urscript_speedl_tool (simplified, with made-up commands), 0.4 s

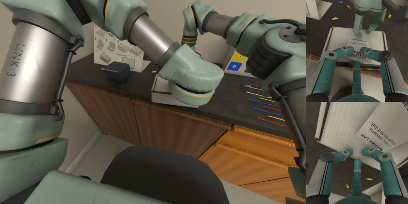R 149 290 476, 0 100 0, -99 0 17, 24, tips 0 -19 146, 18 11 147, -16 10 146. L 108 244 358, 13 56 82, 87 -46 18, 19, tips 0 17 146, 15 -8 147, -16 -10 146. Base. Head 13 46. Camera 378, 0 72 70, 100 0 0

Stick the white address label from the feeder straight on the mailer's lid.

right: speedl(in_tool([-0.001, 0.002, 0.001, 0.00, 0.00, 0.00]), a=5)
right: rq_move(202)
right: set_thumb([0.000, -0.005, 0.002])
right: set_index([0.000, 0.000, 0.000])
right: set_middle([-0.005, 0.001, 0.002])
left: speedl(in_tool([0.156, -0.124, -0.061, 0.12, -0.22, 0.15]), a=5)
left: rq_move(188)
left: set_thumb([0.000, 0.009, 0.001])
left: set_index([0.005, -0.004, 0.001])
left: set_middle([-0.013, -0.007, 0.000])
set_base([0.000, 0.000, 0.000])
set_head([0.00, 0.00])
